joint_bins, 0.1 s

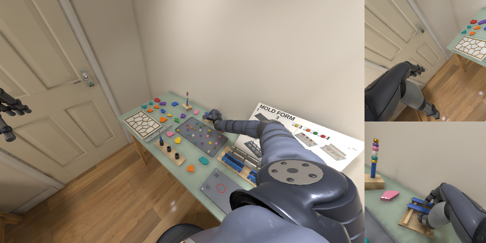R joints 47 57 -83 56 -27 -34 153, 639 -602 28, 61 -12 -79, 51 -71 50, 12, tips 15 28 124, 15 67 126, 7 43 74, -10 41 66, -21 40 59. L joints 77 36 -35 106 55 -115 42, 549 216 439, 0 0 -100, -100 0 0, 96, tips 15 12 123, 21 -106 124, 4 -106 125, -13 -107 122, -28 -104 102. Torso joints 747. Base. Head -31 44. Camera 121 -43 664, 62 -37 -69, -51 -86 0

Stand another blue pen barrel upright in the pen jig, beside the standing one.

127 127 128 126 126 128 130 32 128 128 128 128 128 128 128 128 128 128 128 128 128 128 128 128 128 128 128 128 128 128 255 128 128 128 128 128 128 128 128 128 128 128 128 128 128 128 128 128 128 128 128 128
